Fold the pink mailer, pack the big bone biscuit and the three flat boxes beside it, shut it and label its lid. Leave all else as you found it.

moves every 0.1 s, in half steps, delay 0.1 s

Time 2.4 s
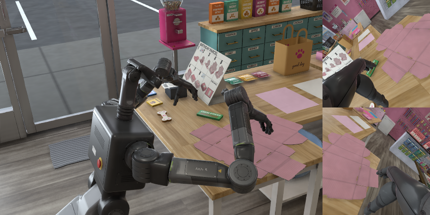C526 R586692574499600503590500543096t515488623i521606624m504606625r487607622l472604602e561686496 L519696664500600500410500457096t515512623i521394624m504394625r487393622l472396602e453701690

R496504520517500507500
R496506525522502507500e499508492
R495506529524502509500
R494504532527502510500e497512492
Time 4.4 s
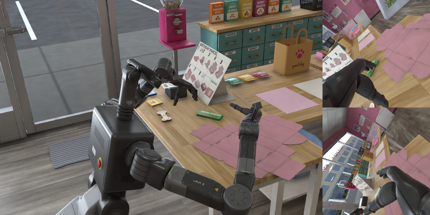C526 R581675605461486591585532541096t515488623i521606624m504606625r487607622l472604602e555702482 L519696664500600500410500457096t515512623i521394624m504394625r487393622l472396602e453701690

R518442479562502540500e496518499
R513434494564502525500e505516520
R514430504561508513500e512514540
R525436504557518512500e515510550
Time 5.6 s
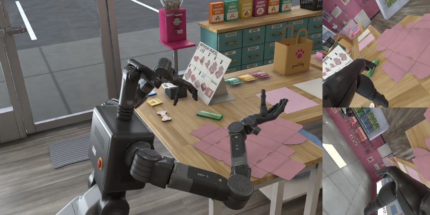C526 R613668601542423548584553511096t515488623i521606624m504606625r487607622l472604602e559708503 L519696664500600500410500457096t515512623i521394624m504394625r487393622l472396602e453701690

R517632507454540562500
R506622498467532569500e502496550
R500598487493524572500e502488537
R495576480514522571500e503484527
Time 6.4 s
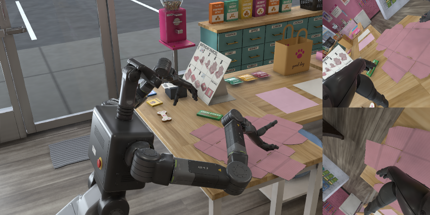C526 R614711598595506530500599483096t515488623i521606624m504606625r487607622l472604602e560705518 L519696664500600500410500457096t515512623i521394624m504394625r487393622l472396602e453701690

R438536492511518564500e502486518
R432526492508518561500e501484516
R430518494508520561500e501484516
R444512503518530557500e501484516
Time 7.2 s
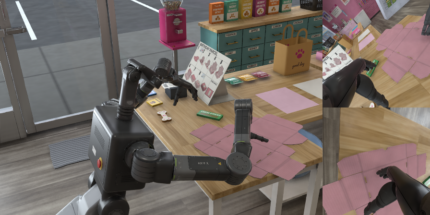C526 R595724598569572503430566528096t515488623i521606624m504606625r487607622l472604602e560699524 L519696664500600500410500457096t515512623i521394624m504394625r487393622l472396602e453701690

R505500521527558535500e499490509
R505498521526556533500e500492506
R503494522524552532500
R503494520521548531500e501494508
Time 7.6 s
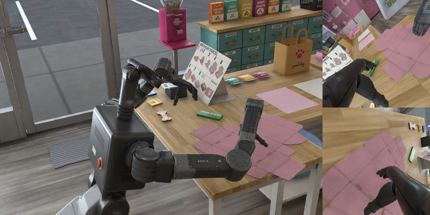C526 R595725603548587493437540567096t515488623i521606624m504606625r487607622l472604602e560696526 L519696664500600500410500457096t515512623i521394624m504394625r487393622l472396602e453701690

R505492520519546531500
R506488517516542528500e500488506
R504490518516538528500
R505488515513534525500e500492506
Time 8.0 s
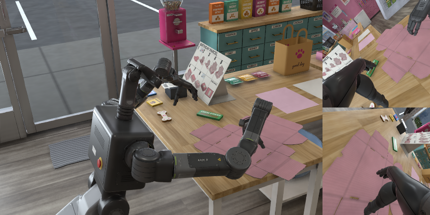C526 R595723608525597492456518588096t515488623i521606624m504606625r487607622l472604602e560695528 L519696664500600500410500457096t515512623i521394624m504394625r487393622l472396602e453701690

R505490513512530523500
R506486513510526518500
R505488509508524516500e499494504
R505490507507518514500
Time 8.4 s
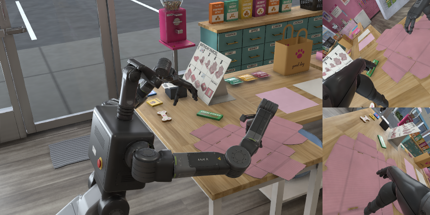C526 R596722611508600497474505596096t515488623i521606624m504606625r487607622l472604602e560694529 L519696664500600500410500457096t515512623i521394624m504394625r487393622l472396602e453701690

R504492505506514511500
R501494504505510507500
R500496500504506505500
R499496498
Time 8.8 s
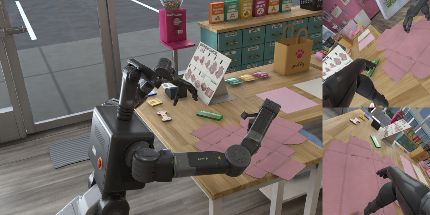C526 R596720613500600500483500599096t515488623i521606624m504606625r487607622l472604602e560693529 L519696664500600500410500457096t515512623i521394624m504394625r487393622l472396602e453701690

hold
hold
hold
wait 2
R496496495
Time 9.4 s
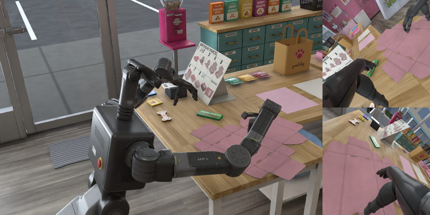C526 R596720613500600500483500599096t515488623i521606624m504606625r487607622l472604602e560694529 L519696664500600500410500457096t515512623i521394624m504394625r487393622l472396602e453701690

hold
hold
hold
R498510501500498500500t500504501i500496501m500496500r500496500l500497502
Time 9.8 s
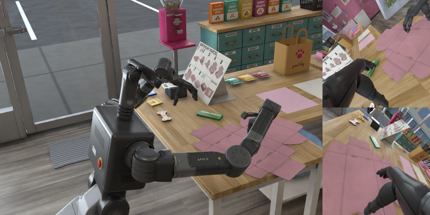C526 R596720612500600500483500599096t515488623i521606624m504606625r487607622l472604602e560694529 L519696664500600500410500457096t515512623i521394624m504394625r487393622l472396602e453701690

R498522505500494500500t500510501i500490501m500490500r500490500l500493504
R498530507500492500500t500511501i500488501m500488500r500488500l500491505
R498528507500492500500t500513500i500488500m500488500r500488500l501491504
R500530506500492500500t500511500i500490500m500488500r500488500l501490504
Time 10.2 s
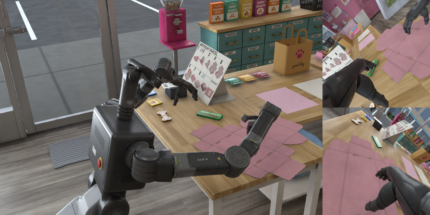C526 R596725614500600500479500598082t515498624i521594626m504596625r488596622l472597606e560695530 L519696664500600500410500457096t515512623i521394624m504394625r487393622l472396602e453701690

R500530506499492498500t500508501i500496500m500498500r500494500l500495502
R500530506499492498500t500503500m500499500r500499500l500495501
R499526504500494500500t500503500i500499500m500499500r500498500
R499516503500496500500t500514499i500492500m500494500r500498500
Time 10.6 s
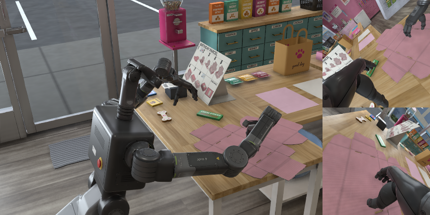C526 R596732615500600499474501596067t515507625i521588626m504590625r488588622l473588610e559697534 L519696664500600500410500457096t515512623i521394624m504394625r487393622l472396602e453701690

Rt499500500i500499500m500498500r500498500l500503499
Rt500503500i500498500m500498500l499504499
Rt500493500i500502500
hold
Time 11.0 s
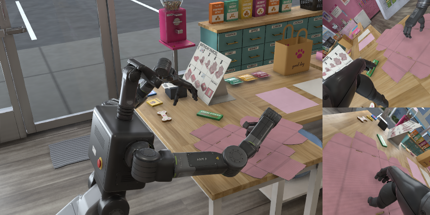C526 R596733616500600499473501596059t515512625i521585626m504586625r488586622l473587610e558698535 L519696664500600500410500457096t515512623i521394624m504394625r487393622l472396602e453701690

R499498496l499503499
R499502496
R499506496
R497506499
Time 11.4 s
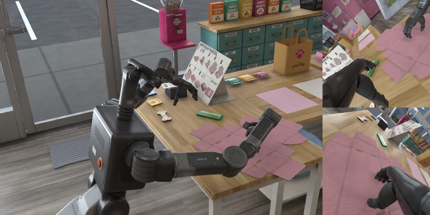C526 R596734616500600499473501596062t515508624i521585626m504586625r488586622l472588610e558698535 L519696664500600500410500457096t515512623i521394624m504394625r487393622l472396602e453701690

R497506499
R497506499
R499508496e500498500
R499508498
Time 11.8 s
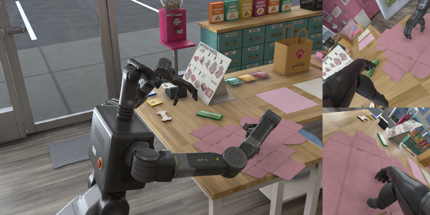C526 R596736616500600499473501596062t515508624i521585626m504586625r488586622l472588610e558699535 L519696664500600500410500457096t515512623i521394624m504394625r487393622l472396602e453701690

R501506496
R497508499
hold
R499504496
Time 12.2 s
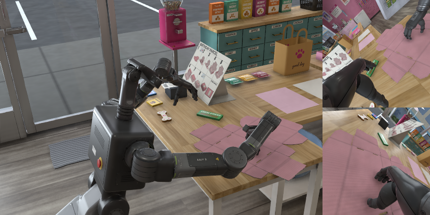C526 R596737616500600500473500596062t515508624i521585626m504585625r488586622l472588610e558699534 L519696664500600500410500457096t515512623i521394624m504394625r487393622l472396602e453701690

hold
Ri500501500
hold
R499504496500500500500
R499504496503500501500
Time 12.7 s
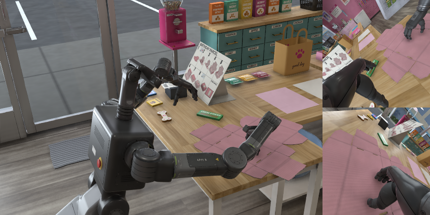C526 R596737616500600500473500596062t515508624i521585626m504585625r488586622l472588610e558700534 L519696664500600500410500457096t515512623i521394624m504394625r487393622l472396602e453701690

R497504497503500501500
R494504494503502501500
R487506492502504499500
R481506488500506500500
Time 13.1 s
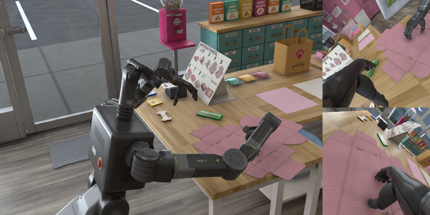C526 R596737616500600502473498596063t513508624i521586626m504586625r488586622l472588610e558700533 L519696664500600500410500457096t515512623i521394624m504394625r487393622l472396602e453701690

R474506486501508502500t504500500
R471506484501510502500t505500500
R469506483503512501500t506501501
R466506482503512501500
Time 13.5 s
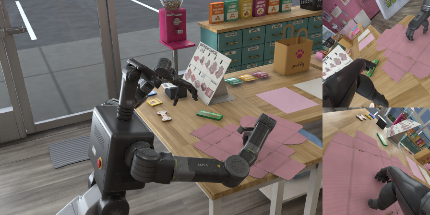C526 R591737614500600502479498598063t512508624i521586626m504586625r488586622l472588610e559704527 L519696664500600500410500457096t515512623i521394624m504394625r487393622l472396602e453701690

R466506482501512502500t507500501
R464506483501512502500
R465506485501512502500t508500500
R465506485501512502500t507500500
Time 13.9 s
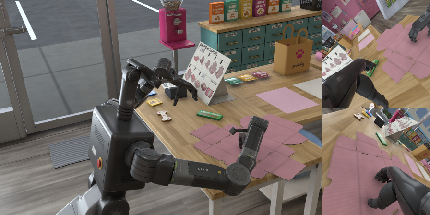C526 R585737611501600502487498599062t514508625i521586626m504586625r488586622l472588610e559707519 L519696664500600500410500457096t515512623i521394624m504394625r487393622l472396602e453701690

R465506485501512502500
R466506482501512502500
R467506484503512501500
R469506485503512501500t503499500
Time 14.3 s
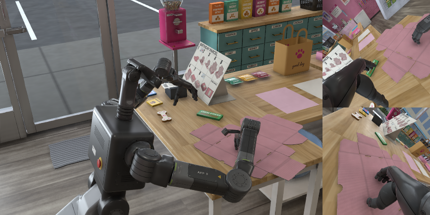C526 R579737608500600502495498600062t517509624i521586626m504586625r488586622l472588610e559709513 L519696664500600500410500457096t515512623i521394624m504394625r487393622l472396602e453701690

R470506487501510502500
R475508488500508500500t502499500
R477506489500506500500
R482506491501506502500
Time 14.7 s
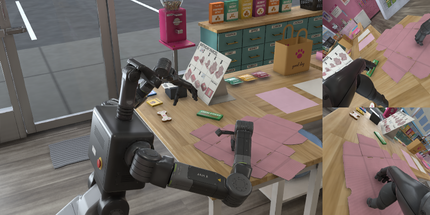C526 R574737606501600502502498600062t516509624i521586626m504586625r488586622l472588610e558710508 L519696664500600500410500457096t515512623i521394624m504394625r487393622l472396602e453701690

R485506493t502498501
hold
R494508496500502500500
hold
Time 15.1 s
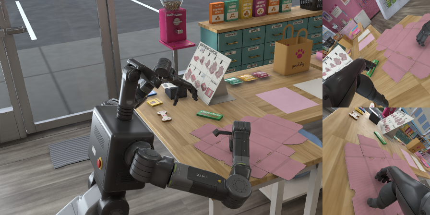C526 R572737605500600502504498600062t515509625i521586626m504586625r488586622l472588609e558711507 L519696664500600500410500457096t515512623i521394624m504394625r487393622l472396602e453701690

hold
Rt503497500
Li499500500m500507500r500502500
Li497500500m500533494r500520501l501508504
Rt503496500 Li495500500m501556473r501552487l503537506
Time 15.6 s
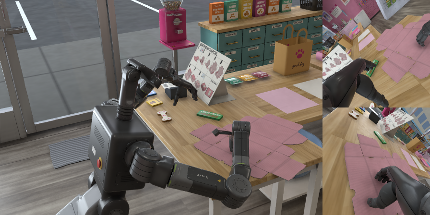C526 R572737605500600502505498600061t515509625i521586626m504586625r488586622l472588609e558711507 L519696664500600500410500457096t515512623i521394624m504398625r487395622l472396602e453701690

Li495500500m502552457r502563458l507561486
Lm502529460r502543447l507555457
Lr502515460l504527453
Lm500502491r501502486l501504471
